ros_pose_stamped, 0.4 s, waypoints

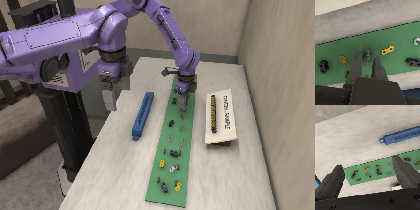R 393 -312 247, 0 0 -100, 0 100 0, 94. L 548 -35 44, 0 0 -100, -31 -95 0, 22. Base. Camera 656 -802 643, -22 75 -62, 96 28 0
right_pose: {position: {x: 0.3934, y: -0.3124, z: 0.2470}, orientation: {x: -0.001, y: 1.000, z: 0.000, w: 0.000}}
right_gripper: {position: 0.0940}
left_pose: {position: {x: 0.5476, y: -0.0351, z: 0.0437}, orientation: {x: -0.988, y: 0.157, z: 0.000, w: 0.001}}
left_gripper: {position: 0.0220}
base: {forward: 0.0000, left: 0.0000, turn_left: 0.000}

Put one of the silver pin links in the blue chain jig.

right_pose: {position: {x: 0.3932, y: -0.3124, z: 0.2470}, orientation: {x: -0.001, y: 1.000, z: 0.000, w: 0.001}}
left_pose: {position: {x: 0.5471, y: -0.0358, z: 0.0307}, orientation: {x: -0.988, y: 0.157, z: 0.000, w: 0.001}}
